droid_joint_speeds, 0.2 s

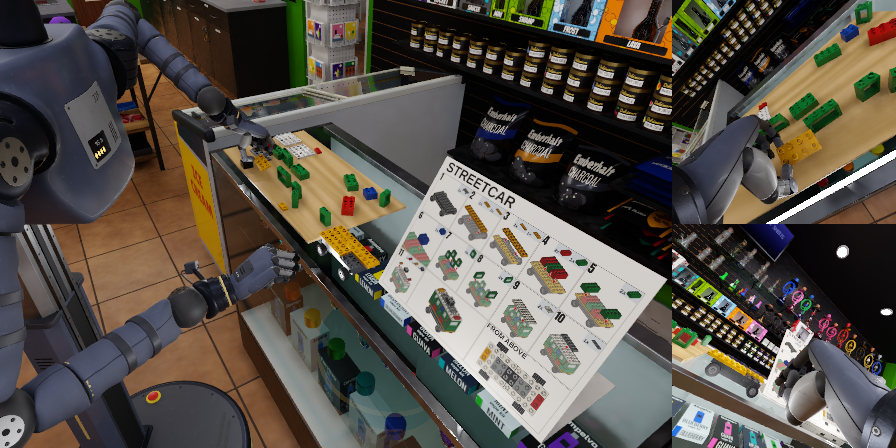R joints 1 37 -54 114 -91 -34 112, 452 -50 74, 78 37 -50, 45 21 87, 0, tips 21 44 80, 18 47 124, 6 43 74, -10 40 66, -22 39 60. L joints 74 107 -116 133 16 -47 90, 317 461 53, 1 1 -100, -88 -47 -1, 14, tips 17 -26 108, 17 -66 108, 7 -44 68, -10 -41 61, -21 -40 55. Torso joints 865. Base. Camera 511 -748 674, 2 82 -58, 100 -3 0

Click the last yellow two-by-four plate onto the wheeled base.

[0.00, -0.01, 0.00, -0.01, 0.01, 0.00, -0.01, 1.00, 0.000, 0.000, 0.000, 0.000, 0.000, 0.000, 0.000, 0.000, 0.000, 0.000, 0.000, 0.000, 0.000, 0.000, 0.000, 0.00, -0.16, -0.16, -0.26, -0.17, 0.14, 0.21, 1.00, 0.000, 0.000, 0.000, 0.000, 0.000, 0.000, 0.000, 0.000, 0.000, 0.000, 0.000, 0.000, 0.000, 0.000, 0.000, 0.000, 0.000, 0.000, 0.00]
